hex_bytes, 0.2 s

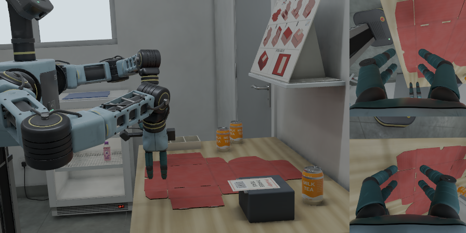R -66 340 1082, -2 93 37, -5 -37 93, 43, tips 19 -28 131, 19 32 131, -19 32 131, -19 -32 131. L -88 273 1346, 1 98 -18, 100 -2 -8, 45, tips 19 29 132, 19 -32 132, -19 -32 132, -19 32 132. Base. Camera 433, -1 18 98, 100 5 0

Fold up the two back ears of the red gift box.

800800800800800800D1D80086A8028007A38018007A380180085E80290F81586E80677C427CE98007998018008608018008608018007A0801800800800
